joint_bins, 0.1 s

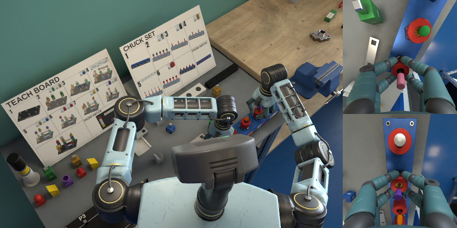R joints 60 27 -43 73 54 -108 163, 571 -220 85, 0 1 -100, -70 -72 -1, 3, tips 21 -9 127, 19 10 128, -19 12 129, -19 -15 130. L joints 88 7 -92 91 -92 87 -30, 410 -58 85, 0 0 -100, -40 -92 0, 5, tips 21 9 128, 19 -12 129, -19 -12 129, -19 14 130. Torso joints 726. Base. Camera -194 66 1119, 57 5 -82, 9 -100 0

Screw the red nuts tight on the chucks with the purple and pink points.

128 128 127 128 129 128 121 0 128 123 130 128 134 133 128 134 133 128 122 133 128 128 128 128 128 128 128 0 128 128 128 128 128 128 128 128 128 128 128 128 128 128 128 128
